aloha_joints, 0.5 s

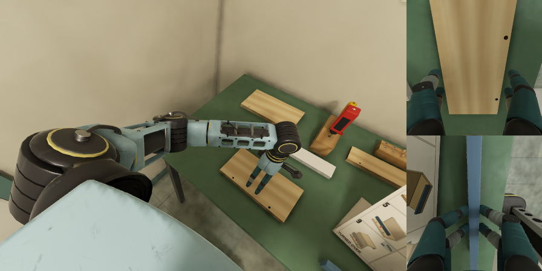R joints 38 76 -70 115 65 -68 -139, 357 -332 49, -1 0 -100, -100 -1 1, 10, tips 19 -13 130, 19 13 131, -19 13 130, -19 -14 131. L joints 47 22 -65 86 51 -92 53, 467 74 67, 0 0 -100, -100 4 0, 112, tips 19 66 132, 19 -66 131, -19 -66 132, -19 66 131. Torso joints 756. Base. Head 42 52. Camera 110 47 669, 46 41 -79, 66 -75 0
[0.826, 0.378, -1.138, 1.509, 0.884, -1.610, 0.917, 1.00, 0.019, 0.066, 0.132, 0.019, -0.066, 0.131, -0.019, -0.066, 0.132, -0.019, 0.066, 0.131, 0.656, 1.332, -1.218, 2.014, 1.137, -1.182, -2.418, 0.09, 0.019, -0.013, 0.130, 0.019, 0.013, 0.131, -0.019, 0.013, 0.130, -0.019, -0.014, 0.131, 0.756, 0.000, 0.000, 0.000, 0.725, 0.913]

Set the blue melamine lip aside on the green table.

[0.825, 0.379, -1.140, 1.511, 0.878, -1.607, 0.920, 1.00, 0.019, 0.066, 0.132, 0.019, -0.066, 0.132, -0.019, -0.066, 0.132, -0.019, 0.066, 0.132, 0.648, 1.322, -1.223, 2.005, 1.121, -1.173, -2.417, 0.00, 0.019, 0.020, 0.109, 0.019, -0.035, 0.085, -0.019, -0.033, 0.088, -0.019, 0.033, 0.089, 0.756, 0.000, 0.000, 0.000, 0.725, 0.913]
